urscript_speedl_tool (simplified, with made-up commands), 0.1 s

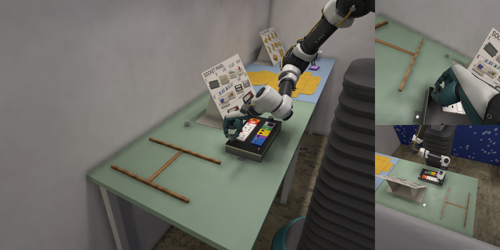R 150 521 833, -15 99 -5, -67 -7 74, 5, tips 15 33 124, 15 62 125, 7 45 63, -10 43 56, -22 42 51. Base. Camera 599, -2 48 87, 100 4 0

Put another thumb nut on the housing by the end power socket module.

speedl(in_tool([-0.005, -0.006, 0.007, 0.00, 0.00, 0.00]), a=5)
rq_move(255)
set_thumb([0.000, 0.000, 0.000])
set_index([0.000, 0.000, 0.000])
set_middle([0.000, 0.000, 0.000])
set_ring([0.000, 0.000, 0.000])
set_little([0.000, 0.000, 0.000])
set_base([0.000, 0.000, 0.00])
